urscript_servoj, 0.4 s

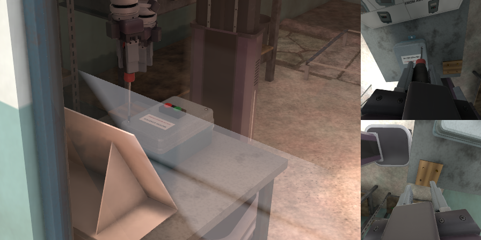R joints -27 30 52 95 -1 4 -74, 322 -58 160, 0 0 -100, 98 19 0, 41. L joints -19 55 18 57 -4 51 -10, 557 33 260, 1 5 -100, -51 -86 -5, 34. Torso joints 851. Base. Camera 1723 765 827, -79 -40 -46, -46 89 2
servoj([-0.4642, 0.5198, 0.9013, 1.6574, -0.0134, 0.0657, -1.2870]) # right
rq_move(144) # right
servoj([-0.3262, 0.9542, 0.3133, 0.9962, -0.0676, 0.8886, -0.1680]) # left
rq_move(162) # left
set_torso([0.851])
set_base([0.000, 0.000, 0.0000])

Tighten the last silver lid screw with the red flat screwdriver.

servoj([-0.4633, 0.5203, 0.8998, 1.6566, -0.0105, 0.0683, -1.2910]) # right
servoj([-0.3270, 0.9774, 0.3045, 0.9788, -0.0716, 0.8970, -0.3190]) # left
rq_move(253) # left
